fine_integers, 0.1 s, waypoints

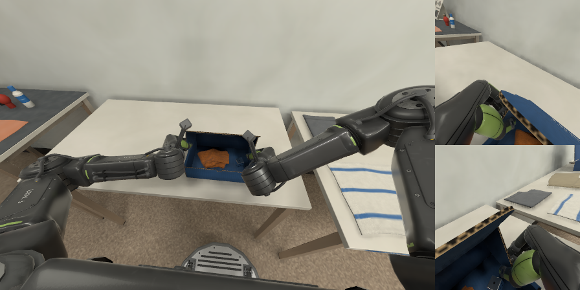R 461 -97 916, 63 33 -70, 47 -88 0, 4, tips 12 30 124, 17 51 126, 4 46 123, -12 47 121, -27 49 109. L 475 159 932, 62 -35 -70, -49 -87 0, 0, tips 15 -36 124, 22 -53 126, 4 -49 124, -12 -47 122, -28 -90 109. Base. Head 5 48. Camera 99 8 1355, 66 6 -74, 9 -100 0
46076,-9676,91605,-26581,-6706,-11090,393,1233,2950,12427,1749,5126,12555,398,4561,12295,-1204,4746,12126,-2727,4911,10941,47482,15948,93187,26374,-6963,11077,10,1506,-3559,12363,2200,-5280,12555,412,-4859,12433,-1229,-4708,12156,-2813,-9022,10891,0,0,0,883,8392

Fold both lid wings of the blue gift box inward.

46102,-9615,91545,-26515,-6758,-10969,700,1244,2777,12364,1606,5703,12651,397,4971,12300,-1205,5156,12130,-2780,5272,10944,47466,15739,92804,26315,-7113,10892,27,1196,-4764,11961,1976,-4119,12091,395,-4610,12302,-1232,-4704,12158,-2782,-9040,10903,41,-43,-5,994,8367
